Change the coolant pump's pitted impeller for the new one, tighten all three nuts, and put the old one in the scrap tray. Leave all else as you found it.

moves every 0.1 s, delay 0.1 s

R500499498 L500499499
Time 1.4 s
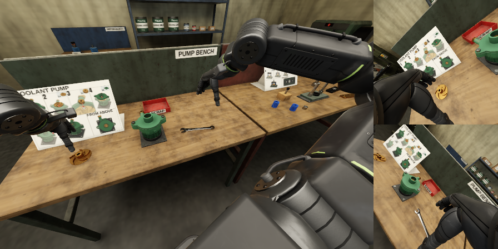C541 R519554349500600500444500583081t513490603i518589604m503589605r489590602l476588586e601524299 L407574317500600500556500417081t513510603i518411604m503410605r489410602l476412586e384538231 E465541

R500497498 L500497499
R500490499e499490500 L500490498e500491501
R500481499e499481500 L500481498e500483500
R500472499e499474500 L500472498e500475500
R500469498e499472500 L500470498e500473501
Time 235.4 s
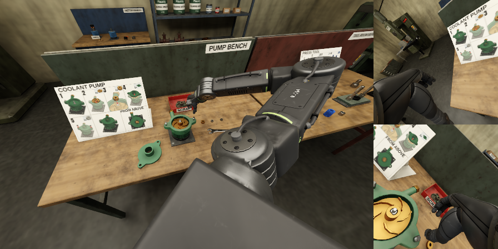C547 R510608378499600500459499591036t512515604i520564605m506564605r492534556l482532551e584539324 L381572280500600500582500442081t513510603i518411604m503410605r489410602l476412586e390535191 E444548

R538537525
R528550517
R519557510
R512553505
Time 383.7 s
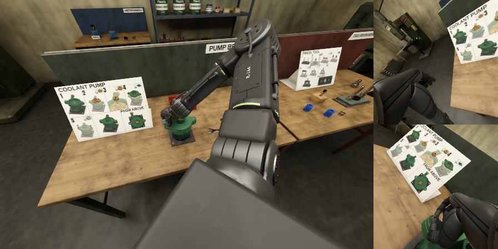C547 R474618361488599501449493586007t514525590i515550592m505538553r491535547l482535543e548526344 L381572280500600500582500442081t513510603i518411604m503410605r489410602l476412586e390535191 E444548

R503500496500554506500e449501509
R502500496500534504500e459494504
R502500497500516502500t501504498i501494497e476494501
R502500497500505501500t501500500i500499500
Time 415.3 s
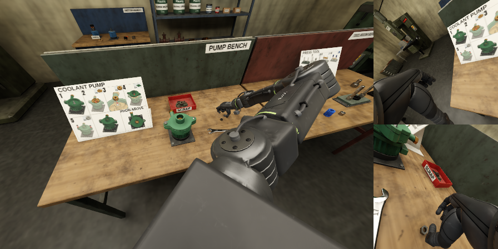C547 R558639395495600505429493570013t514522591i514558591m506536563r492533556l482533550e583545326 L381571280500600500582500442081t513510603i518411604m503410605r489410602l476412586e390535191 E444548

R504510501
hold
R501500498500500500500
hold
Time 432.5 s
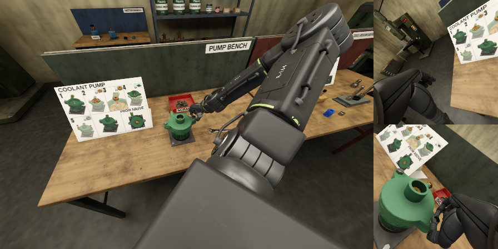C547 R510617370489599504460492591006t514525591i515550592m506538552r492536547l482535543e568518330 L381572280500600500582500442081t513510603i518411604m503410605r489410602l476412586e390535191 E444548

R503500496500566507500
R502500495501563506500e495547523
R502499495501546504500e497539517
R501499496500526501500t501506497i501495497
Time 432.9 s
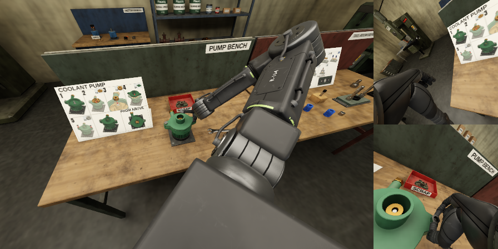C547 R511617370486598511525493596006t515525591i515550592m506538552r492536547l482535543e568527334 L381572280500600500582500442081t513510603i518411604m503410605r489410602l476412586e390535191 E444548

R501499497500510500500t500502499i500498499
R501499498500502500500t500499500i500501500
R501499498500499500500t500498500
R501500498500494500500t499497500i500501500
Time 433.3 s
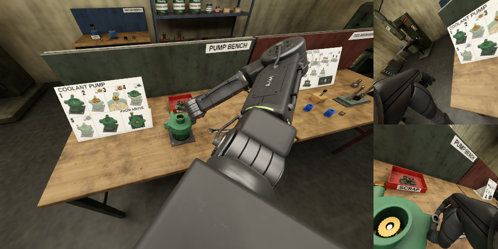C547 R512617369488598514546493588007t515525591i515551592m506538552r492536547l482535543e568533337 L381571280500600500582500442081t513510603i518411604m503410605r489410602l476412586e390535191 E444548

R500500500500476498500t499497500i500502499
R500499500499456495500t499495500i499507499m500499502r500500501l500500501
R500498500500442493500t500497500m500499505r500498503
R500497499500436493500t500499500m500498506r500499505l501498504
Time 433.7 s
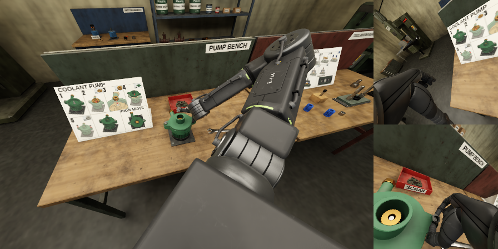C547 R511618370487599511525493597013t514521591i515554592m506538553r492536547l482535543e568527334 L381571280500600500582500442081t513510603i518411604m503410605r489410602l476412586e390535191 E444548

R500498499502433493500t500501500i500501500m500499506r500499503l500499503
R501498499503433493500m500500505r500500502l501499505
R501499499504433493500r500500502
R502499498505433494500l501499503
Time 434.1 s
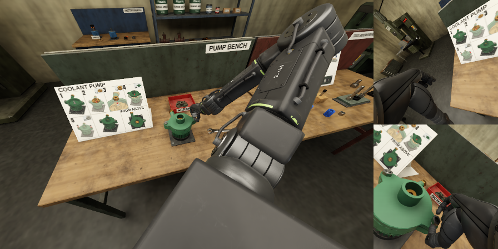C547 R510617370491600504443492582015t514520590i514558592m506536561r492534552l482533548e571518328 L381571280500600500582500442081t513510603i518411604m503410605r489410602l476412586e390535191 E444548

R501500497506433495500m500500501r500500502l500500501
R501500497507433496500r500500502l500500501
R500500498507432498500
R500499499507432500500r500500502
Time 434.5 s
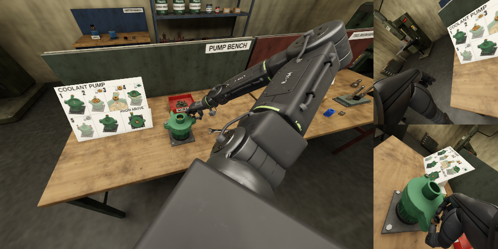C547 R510617370494600504404493527015t514520590i514558592m506536562r492534554l482533549e576525327 L381571280500600500582500442081t513510603i518411604m503410605r489410602l476412586e390535191 E444548

R499499498507433502500
R499499498507433503500
R499499497506433504500
R500499498505437505500
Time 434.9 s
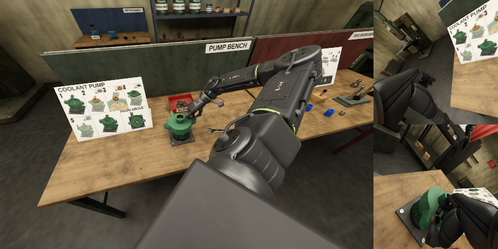C547 R510617369488599506413493450014t514520590i514558592m506536562r492534556l482533550e575537332 L381571280500600500582500442081t513510603i518411604m503410605r489410602l476412586e390535191 E444548

R500499498503455504500
R500499499501477502500t500503500i500497500
Rt501505500i501495500
R500498498500500500500
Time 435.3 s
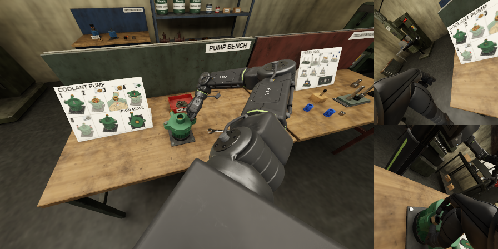C547 R510617368481598502455493411013t514522591i514557592m506536562r492534556l482533550e569547338 L381572280500600500582500442081t513510603i518411604m503410605r489410602l476412586e390535191 E444548

Ri501495500
R500499498500502500500t500498500i500495500
Rt500497500i500495500
Rt500499500i500499500
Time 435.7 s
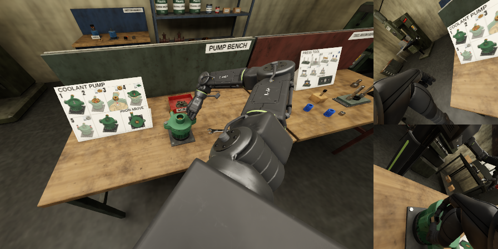C547 R509617368481598502454493411008t515524591i515552592m506536562r492534556l482533550e569546338 L381571280500600500582500442081t513510603i518411604m503410605r489410602l476412586e390535191 E444548

Rt500504498i500497498r500500499l500500499
Rt500507497i501495496m500500497r500500497l500500498
Ri501495497
Rt501506498i501494497l501500498
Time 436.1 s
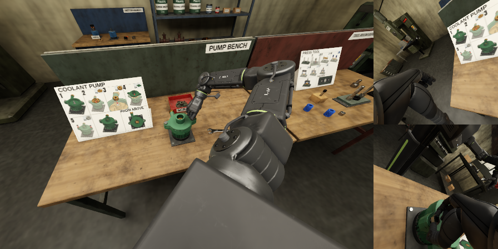C547 R509617368481598502454493412006t514525590i515550591m506537560r492534553l482533548e569546338 L381571280500600500582500442081t513510603i518411604m503410605r489410602l476412586e390535191 E444548

R500498499500512499500m500500497r500500498l501500498
R500498499498532497500r500500498e513484489
R500498500496551496500i501493497m500500497r500500498l500500498
R501498500495562496500t500506498m500500497r500500498l500500498
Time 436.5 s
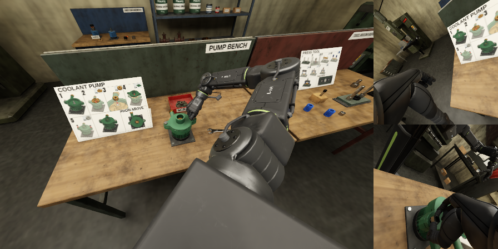C547 R509617369485599505430493429006t515525590i515550591m506537557r492534551l483533546e572542335 L381571280500600500582500442081t513510603i518411604m503410605r489410602l476412586e390535191 E444548

R501498500494566497500t500507497i501492496r500500498
R502498500493567498500m500500498r500500498l500500498e514468479
R502499500493567500500m500501498r500501498l500501498
R502499499493566501500
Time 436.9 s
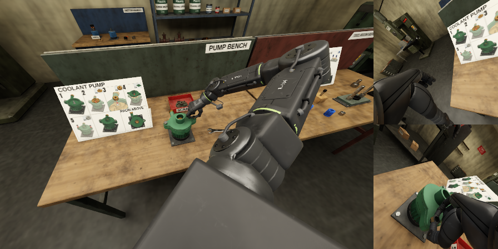C547 R509617370493600506401494488005t514525590i515550591m506537554r492534549l482533544e576533330 L381571280500600500582500442081t513510603i518411604m503410605r489410602l476412586e390535191 E444548

R502498499493566503500
R502498498494566504500
R502499498495566505500r499501499l500501499
R502499498495566506500
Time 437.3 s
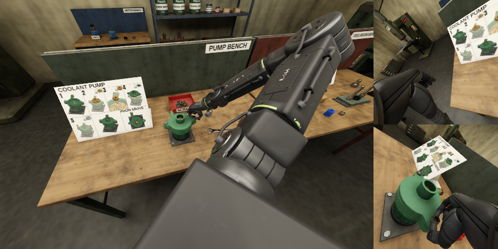C547 R510617370493600503421493561006t514525590i515550591m506538553r492535548l482534543e573521327 L381571280500600500582500442081t513510603i518411604m503410605r489410602l476412586e390535191 E444548

R503499497496566506500e478495514
R503499496498567507500
R503500496499567506500e491525520
R502500495500566507500
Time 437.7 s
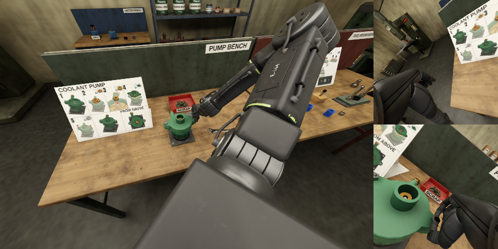C547 R511618370487599506488492599006t514525590i515550591m506538553r491535547l482535542e566518331 L381572280500600500582500442081t513510603i518411604m503410605r489410602l476412586e390535191 E444548

R502500495500555505500
R501500496500535503500
Rt501504499i501496498
R501499497t499500500i500499500
